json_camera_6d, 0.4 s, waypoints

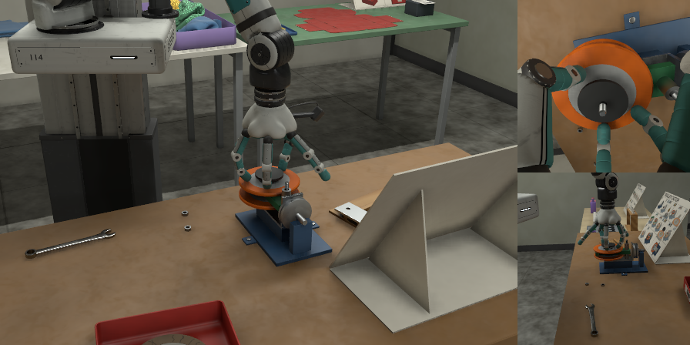R 20 -1 1236, -1 90 44, -64 34 -69, 71, tips 0 -44 147, 113 -37 129, 25 35 147, -26 35 147, -112 -37 129. Camera 664, 1 -89 -45
{"arm": {"position": [0.020, -0.001, 1.236], "rotation": [0.765, 0.292, -0.574, -0.644, 0.335, -0.688], "gripper": 0.071, "thumb": [0.000, -0.044, 0.147], "index": [0.113, -0.037, 0.129], "middle": [0.025, 0.035, 0.147], "ring": [-0.026, 0.035, 0.147], "little": [-0.112, -0.037, 0.129]}}

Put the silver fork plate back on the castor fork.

{"arm": {"position": [0.021, -0.030, 1.221], "rotation": [0.765, 0.292, -0.574, -0.644, 0.335, -0.687], "gripper": 0.071, "thumb": [0.000, -0.044, 0.147], "index": [0.113, -0.037, 0.129], "middle": [0.025, 0.035, 0.147], "ring": [-0.026, 0.036, 0.147], "little": [-0.112, -0.037, 0.129]}}
